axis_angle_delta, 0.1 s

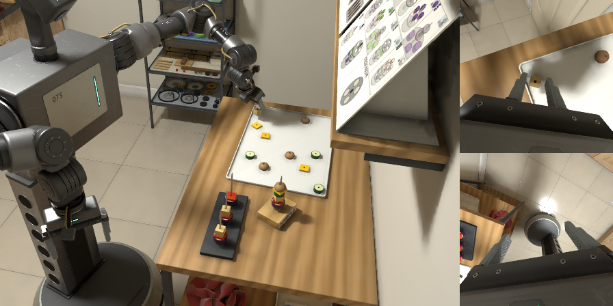R 402 -309 224, 0 0 -100, -57 -82 0, 110. L 392 682 55, 16 52 -84, 95 -30 0, 37. Base. Camera 1005 -741 1053, -35 69 -63, 88 48 3

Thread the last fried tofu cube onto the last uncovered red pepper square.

right position: 0.0 0.0 0.0
left position: 0.0 -0.1 -1.1; rotation: 0.01 -0.05 -1.00 4.9
base: 0.0 0.0 0.0
